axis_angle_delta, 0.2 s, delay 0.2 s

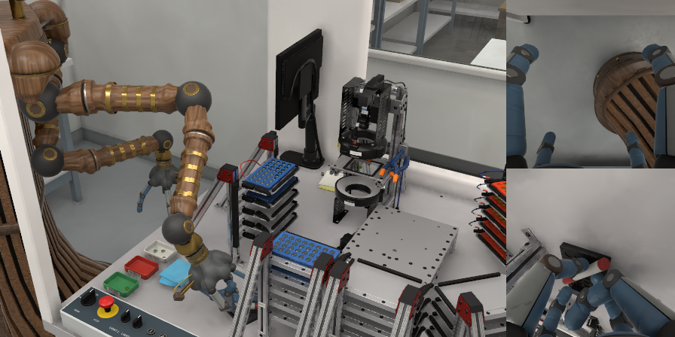R 551 -748 828, 48 -15 -87, 29 96 0, 12, tips 0 -17 179, -26 0 114, 0 14 177, -60 0 179. L 440 13 687, 0 0 -100, 0 -100 0, 195, tips 0 110 179, 110 0 179, 0 -110 179, -110 0 179. Camera 320 -1953 1950, 20 85 -49, 97 -23 -1

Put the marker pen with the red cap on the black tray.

right position: 0.0 0.0 -0.1; rotation: 0.85 0.52 0.09 0.1; gripper: 2.6; thumb: 0.0 -0.9 -0.2; index: 0.0 0.0 0.0; middle: 0.0 0.7 0.0; ring: 0.0 0.0 0.0
left position: 0.0 0.0 0.0; rotation: -0.27 -0.96 -0.09 0.1
